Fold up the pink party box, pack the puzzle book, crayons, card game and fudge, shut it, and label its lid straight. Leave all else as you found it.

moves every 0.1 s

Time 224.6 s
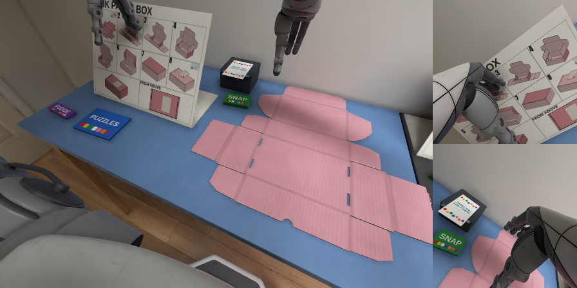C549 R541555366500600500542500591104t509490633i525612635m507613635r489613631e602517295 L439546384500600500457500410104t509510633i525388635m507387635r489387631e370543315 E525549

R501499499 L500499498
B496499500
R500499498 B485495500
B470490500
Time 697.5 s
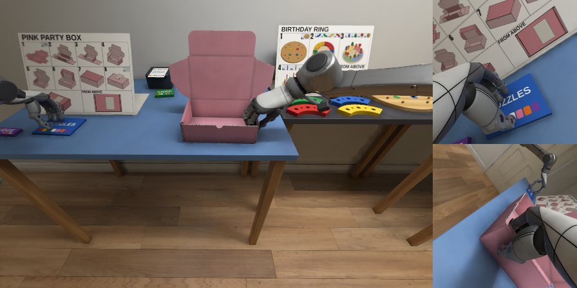C541 R537594377488596526401492485004t519552633i525574635m507572634r489570631e623528308 L357595387500600502506502400038t515471634i525412635m506422635r489416631e354571276 E500541

Rt493515493 Lt501497500i500505500m500505500r500505500
Rt493515493 Lt501497500i500505500m500505500r500505500
Rt493515493 Lt501497500i500505500m500505500r500505500
Rt493515494m500496499 Lt501497500i500505500m500505500r500505500
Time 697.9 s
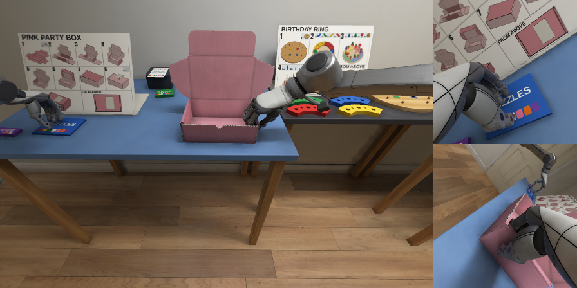C541 R537594377488596526401492485004t519552633i525574635m507572634r489570631e623528308 L357595387500600502506502400028t516467634i525418635m506428635r489422631e354571276 E500541

Rt493515494 Lt501496500i500505500m500505500r500505500
Rt493515493 Lt501496500i500504500m500505500r500505500
Rt493515493 Lt501496500i500504500m500505500r500505500
Rt493515493 Lt501496500i500504500m500505500r499505500
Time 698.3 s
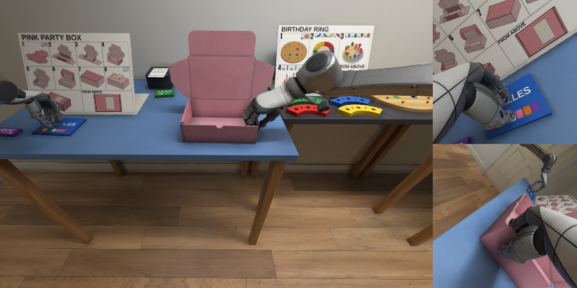C541 R537594377488596526401492485004t519552633i525574635m507572634r489570631e623528308 L357595387500600502506502400017t516463634i525424635m506435635r489429631e354571276 E500541

Rt493515493 Lt501496500i500504500m500505500r499505500
Rt493515493 Lt501496500i500504500m500505500r500505500
Rt493515493 Lt501496500i500504500m500505500r500505500
Rt493515493 Lt501496500i500504500m500505500r500505500
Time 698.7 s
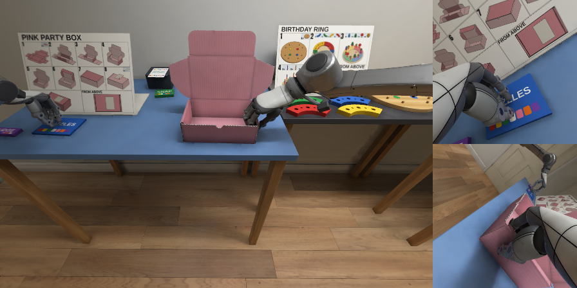C541 R537594377488596526401492485004t519552633i525574635m507572634r489570631e623528308 L357595387500600502506502400007t517458634i525429635m506441635r489435631e354571276 E500541

Rt493515493 Lt501496500i500504500m500504500r500505500
Rt495511495i499493498m500497499r500498500 L501497499t499506500i500506500m500494500r500499500
Rt498504499i500498500m500499500r500499500 L501489500t498510500i500501500m500489500r500494500
Rt500499500i500501500m500501500r500501500 L500481502t498513500i500496500m500488500r500491500
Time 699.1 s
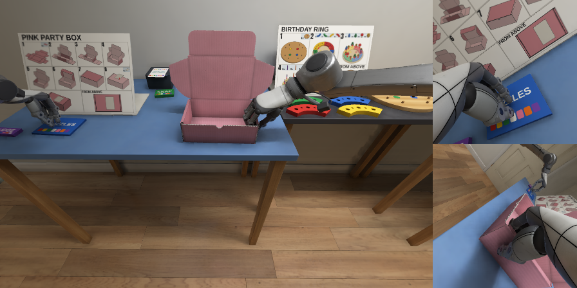C541 R537594377488596526401492485005t519552633i525574635m507572634r489570631e623528308 L357594388500600502506502400008t517461635i525435635m506438635r488436631e354570277 E500541

R499499499 L501482502500503500500t498512500i500491500m500488500r500490500
R497499499i500501500m500501500r500501500 L501488500500506500500t498511500i500490500m500489500r500490500
R496499499t500499500i500501500m500501500r500501500 L500492500501508500500t498511500i500489500m500489500r500489500
R496498498t500497500i500503500m500503500r500503500 L500494500501509499500t498511499i500489500m500489500r500489500
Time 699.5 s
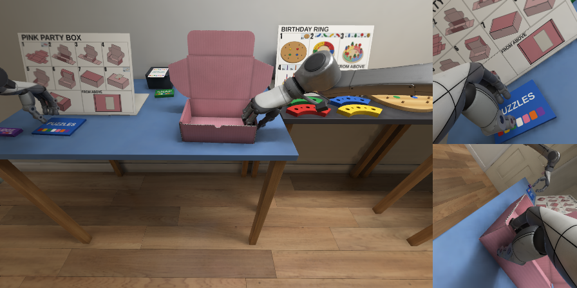C541 R536593377488596526401492485009t519550633i525576635m507574634r489571631e622528308 L357588388500600502498502400036t514475635i525423635m506423635r488423631e355568279 E500541

R498488496t498489500i500507500m500507500r500507500 L501496501500510499500t498511499i500489500m500489500r500489500
R500478495t497481500i500510500m500510501r500510500 L501496501500510499500t498511500i500490500m500489500r500489500
R502472493t496477501i500511500m500512501r500512500 L501495500501510499500t498511500i500490500m500489500r500489500
R503471492t497479501i499510500m500512501r500511500 L501495500501511500500t498511500i500489500m500489500r500489500
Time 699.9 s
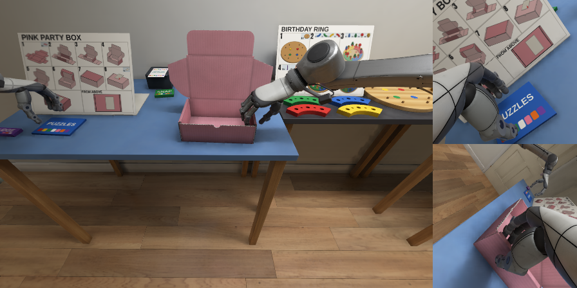C541 R535586375488596526401492485037t516532634i526587635m507584635r489582631e622523306 L357587389502600503483503402064t512489634i525409635m506409635r488409632e356567281 E500541

R510473490499503501500t498487500m500507500 L502495501501511500500t498511500i500489500m500489500r500489500
R517476488498506503500i500502500r500502500 L502495502500511499500t498511500i500489500m500489500r500489500
R525481486497509505500i500499500m500499500r500499500 L502494501500511499500t498511500i500492500m500490500r500489500
R532487485496511506500t500499500i500498500m500498500r500498500 L501494501501511499500t498510499i500493500m500490500r500489500
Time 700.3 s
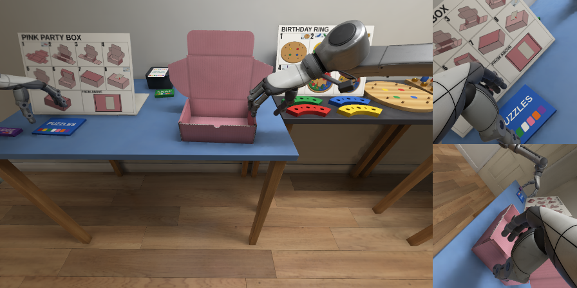C541 R542575371486596525401487494056t513519634i525592635m507591635r489588631e629519298 L357586390503600503466504406093t510504634i525395636m506394636r488394632e358566284 E500541

R535488484495512506500i500497500m500497500r500497500 L501495501501510500500m500493500
R535487483495512506500i500497500m500497500r500497500 L500496501500510500500i500496500
R535487484495512506500i500497500m500497500 L500496500500509500500i500497500
R535488484496512506500i500497500m500497500 L500496500500509500500
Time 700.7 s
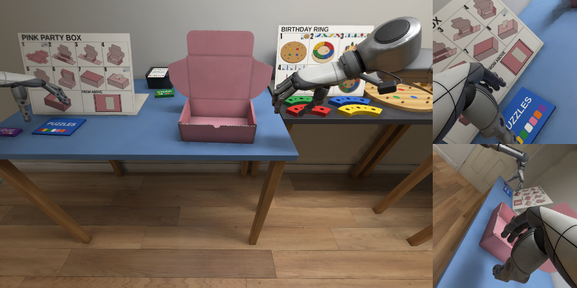C541 R556570364482596522403478513053t513519634i525589635m507587635r489585631e639520282 L357584391504600503452505412104t509510633i525388635m506388636r488387632e360564289 E500541

R535490482496512507500i500497500m500497500 L500496501500509499500i500499500
R534493479497511508500i500497500m500497500 L500496501500508499500
R532497477498511508500i500497500 L500496501500507500500
R530501475498510508500i500497500 L500496501501507500500
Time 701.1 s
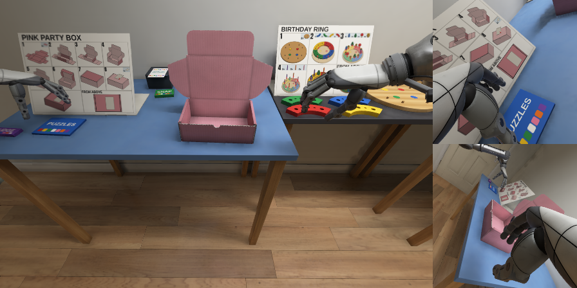C541 R570567355475594522410469531049t513519634i525585635m507584635r489584631e647522263 L357583392506600502441505419104t509510633i525388635m506388636r488387632e362562294 E500541

R528502475499509509500m500499500
R526502477499508508500 L501499499500501500500
R524501478499508507500
R523501479499508507500
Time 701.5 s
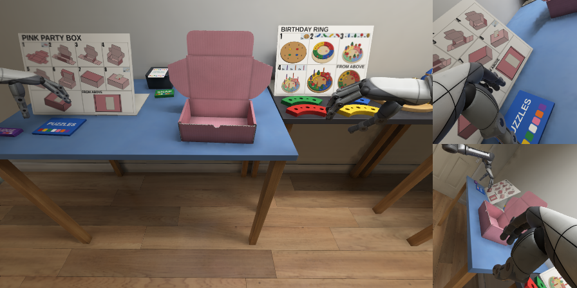C541 R581568345466591525420459543048t513519634i525583635m507583635r489584631e651525245 L357583392506600502438506421104t509510633i525388635m506388636r488387632e363561295 E500541

R522501480499507507500
R521500483499506506500
R513499490500504503500
R504500496
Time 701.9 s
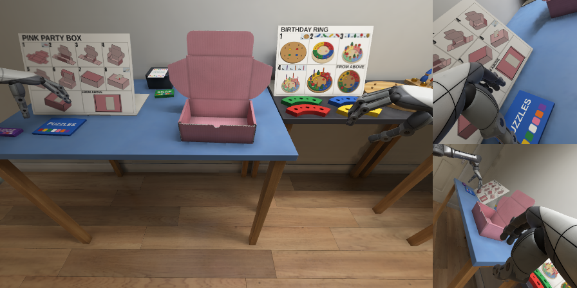C541 R589568339461588528428453550048t513519634i525583635m507583635r489584631e651526232 L357583392506600502438506421104t509510633i525388635m506388636r488387632e363561296 E500541

hold
hold
hold
hold
hold
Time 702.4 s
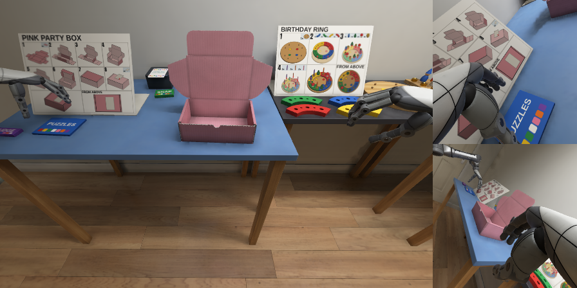C541 R589568339462588527428453550048t513519634i525583635m507583635r489584631e651526232 L357583392506600502438506421104t509510633i525388635m506388636r488387632e363561296 E500541

L499499498
hold
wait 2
R500499499
R500498499
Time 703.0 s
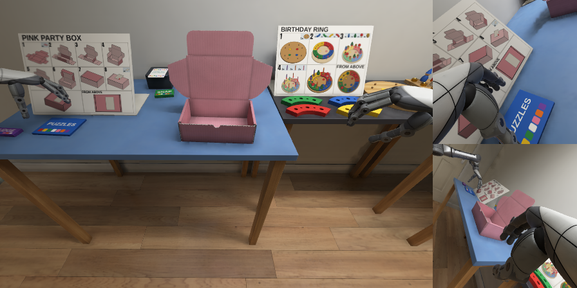C541 R589568339462588527428453550048t513519634i525583635m507583635r489584631e651525232 L357583392506600502438506421104t509510633i525388635m506388636r488387632e363561295 E500541

R500496499e501499503 Le501497501
R500494499e501496503
R500492499e500493503
R501492499e500492503 L500501499e501497500
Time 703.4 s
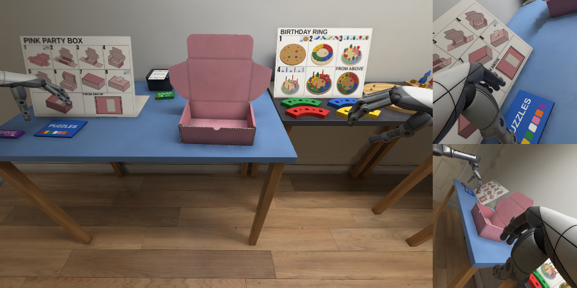C541 R589568339462588527428453550048t513519634i525583635m507583635r489584631e651527232 L357585392506600502438506421104t509510633i525388635m506388636r488387632e363562295 E500541

R500489499e500490503 Le501496500
R500487499e500488503 Le501495500
R500487499e500487503 Le500494500
R500485499e500485503 Le500493499
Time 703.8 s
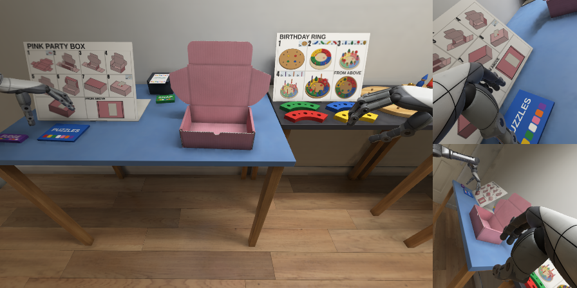C541 R589568339462588527428453550048t513519634i525583635m507583635r489584631e651527232 L357591392506600502438506421104t509510633i525388635m506388636r488387632e363565294 E500541

R500484499e500484503 Le501492499
R500483499e500483503 Le501492499
R500481499e500482503 Le501492499
R500480499e500481503 Le501491500
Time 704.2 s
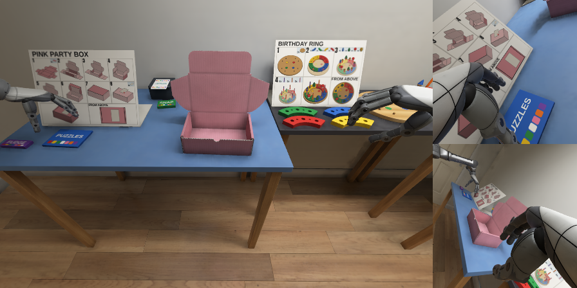C541 R589568339462588527428453550048t513519634i525583635m507583635r489584631e651527232 L357598392506600502438506421104t509510633i525388635m506388636r488387632e362569293 E500541

R501480499e500480502 Le502491500
R501479499e500480502 Le502491500
R500478499e500481502 Le502490500
R500478498e500481503 Le502490500
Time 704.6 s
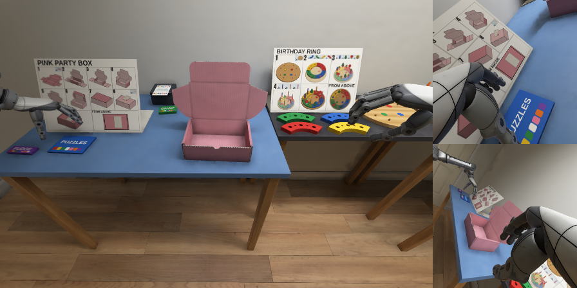C541 R589567339462588527428453550048t513519634i525583635m507583635r489584631e651527232 L357606392506600502438506421104t509510633i525388635m506388636r488387632e363573292 E500541

R500477499e500480503 Le503490500
R500477499e500479503 Le503489501
R500478499e500479503 Le503489501
R500479499e500480503 Le503489501
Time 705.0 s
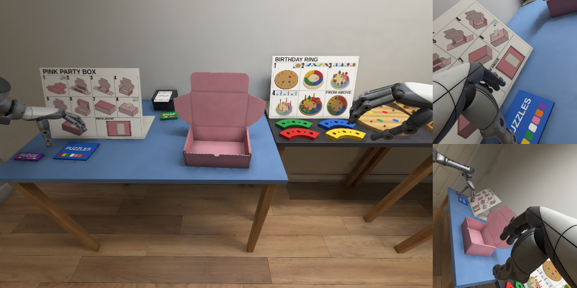C541 R589566339462588527428453550048t513519634i525583635m507583635r489584631e651527232 L357615392506600502438506421104t509510633i525388635m506388636r488387632e363578291 E500541

R500480499e500481503 Le504490501
R500481499e500480503 Le504490502
R501480498e500480503 Le504489502
R501479498e500480503 Le504488502
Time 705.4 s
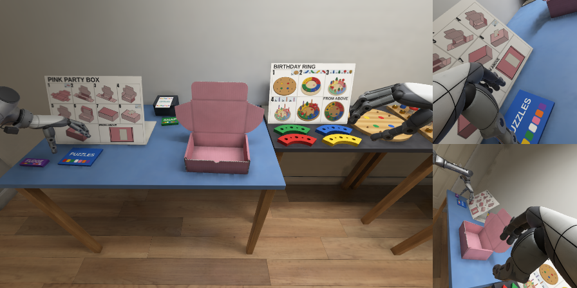C541 R589566339462588527428453550048t513519634i525583635m507583635r489584631e651527232 L357624392506600502438506421104t509510633i525388635m506388636r488387632e364581291 E500541

R500479499e500480503 Le505488503
R500480499e500479504 Le505488503
R500479499e500479503 Le505488503
R500480499e500480503 Le506488504
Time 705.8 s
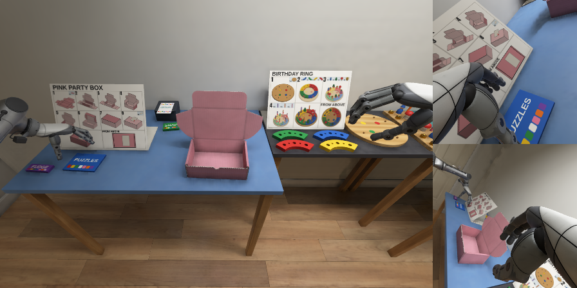C541 R589567339462588527428453550048t513519634i525583635m507583635r489584631e651527232 L357633392506600502438506421104t509510633i525388635m506388636r488387632e366585291 E500541

R500480499e500480503 Le506488504
R500481499e500480503 Le506488504
R500483498e500481503 Le506488504
R500484498e501481503 Le507487505
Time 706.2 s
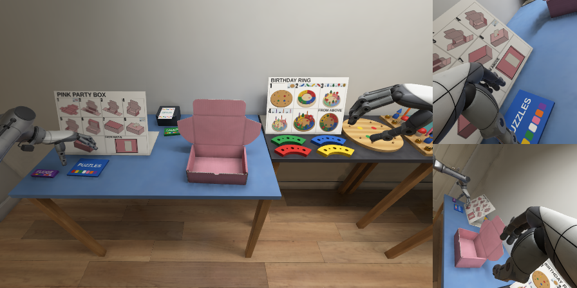C541 R589567339462588527428453550048t513519634i525583635m507583635r489584631e651527232 L357642392506600502438506421104t509510633i525388635m506388636r488387632e368588292 E500541

R500485499e501483504 Le507488505
R500486499e500485504 L501498499e506490505
R500488499e500488503 Le505492505
R500489499e500490503 Le504493504
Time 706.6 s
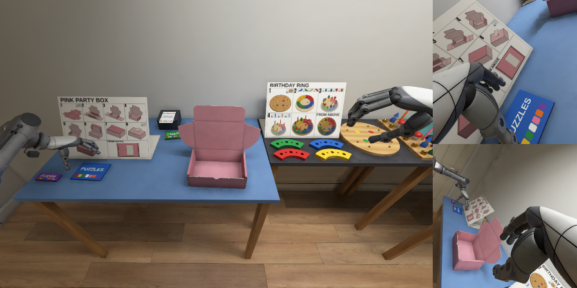C541 R589568339462588527428453550048t513519634i525583635m507583635r489584631e651527232 L357648392506600502438506421104t509510633i525388635m506388636r488387632e370590293 E500541

R501491499e500492503 Le504494504
R501493498e500494503
R500494498e500495503
R500496499
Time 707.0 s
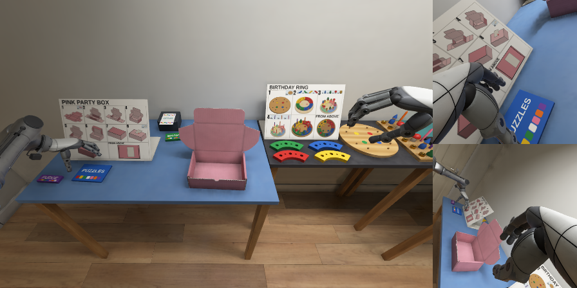C541 R589568339462588527428453550048t513519634i525583635m507583635r489584631e651526232 L357650392506600502438506421104t509510633i525388635m506388636r488387632e371591294 E500541

hold
hold
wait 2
R500499498 L501498498
L502498497 B501501500
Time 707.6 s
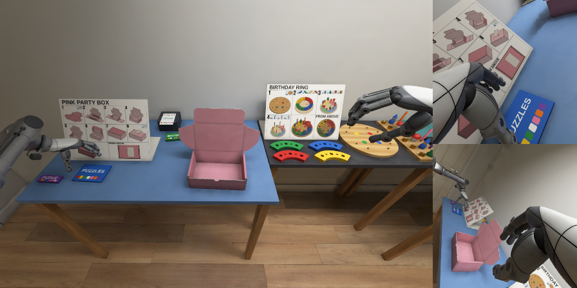C541 R589568339462588527428453550048t513519634i525583635m507583635r489584631e651526232 L357650392506600502438506421104t509510633i525388635m506388636r488387632e370591294 E500541

L503498496 B503502500
L503499496 B504503500
L503500496 B504504500
L504499494 B504504500
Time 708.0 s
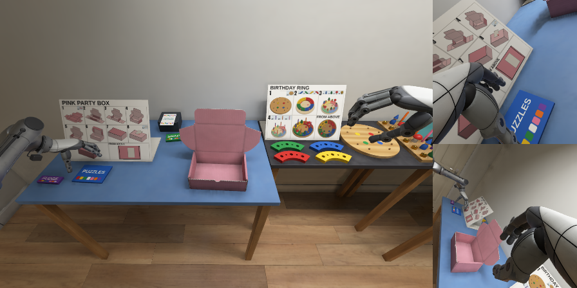C541 R589568339462588527428453550048t513519634i525583635m507583635r489584631e651526232 L358650390506600502438505421104t509510633i525388635m506388636r488387632e369592291 E500541

L505498493 B505504500
L505499492 B506505500
L506499492 B507506500
L506500491 B508507500
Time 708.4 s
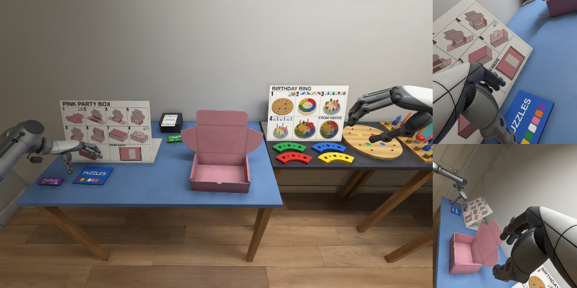C541 R589568339462588528428453550048t513519634i525583635m507583635r489584631e651526232 L360650388506600502438505421104t509510633i525388635m506388636r488387632e366594287 E500541

L507500491 B508507500
L507499490 B508507500
L508498489 B509508500
L509498488 B510509500
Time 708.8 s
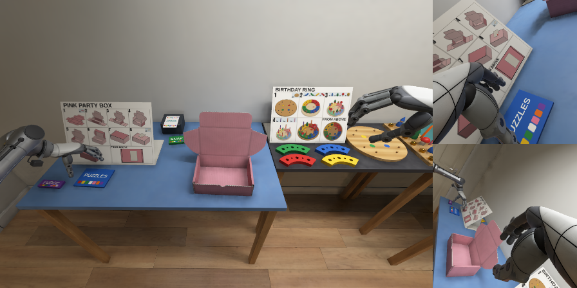C541 R589568339462588527428453550048t513519634i525583635m507583635r489584631e651526232 L363650384506600502439505421104t509510633i525388635m506388636r488387632e364595280 E500541

L509500489 B510509500
L509500489 B511509500
L510499488 B512509500
L511499487 B512510500
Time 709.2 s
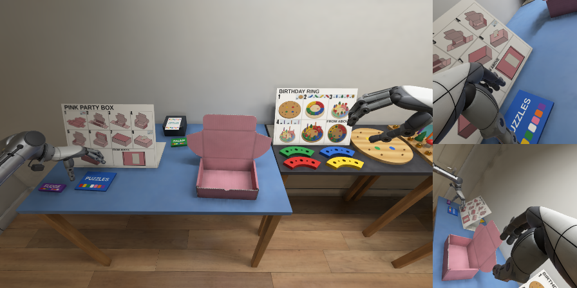C541 R589568339462588527428453550048t513519634i525583635m507583635r489584631e651526232 L368650379506600502439505421104t509510633i525388635m506388636r488387632e361596274 E500541

L511499487 B512510500
L510499486 B512510500
L511499486 B512511500
L511499486 B512511500
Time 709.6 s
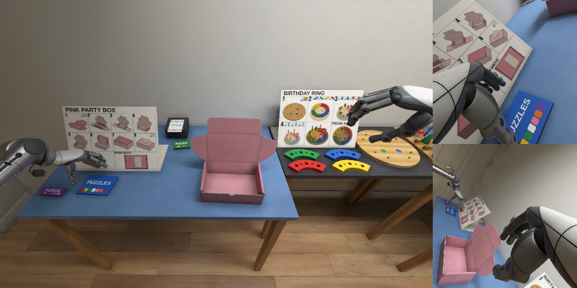C541 R589568339462588527428453550048t513519634i525583635m507583635r489584631e651526232 L372650374506600503439505421104t509510633i525388635m506388636r488387632e359597267 E500541

L511499486 B513511500
R500499499 L511500486 B513511500
L511500486 B513511499
L512499486 B513511500
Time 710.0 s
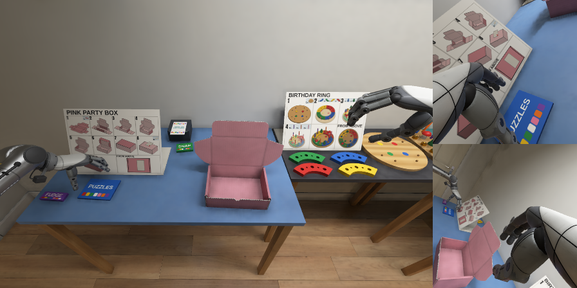C541 R589568339462588527428453550048t513519634i525583635m507583635r489584631e651526232 L377650368506600503439506421104t509510633i525388635m506388636r488387632e357597261 E500541

L512499486 B513512500
L511499486 B513512500
L510499486 B513511500
L510500486 B513510500
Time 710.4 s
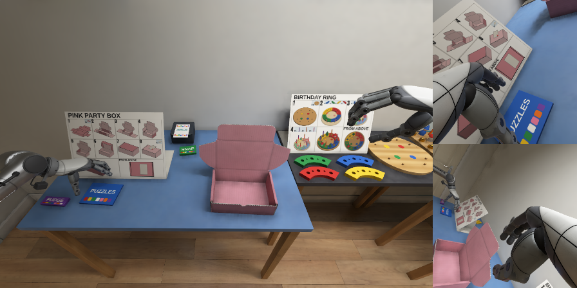C541 R589568339462588527428453550048t513519634i525583635m507583635r489584631e651526232 L382650362506600503439506421104t509510633i525388635m506388636r488387632e356597255 E500541

L511500487 B512510500
L512499487 B512510500
L511499486 B512510500
L510499488 B511510500
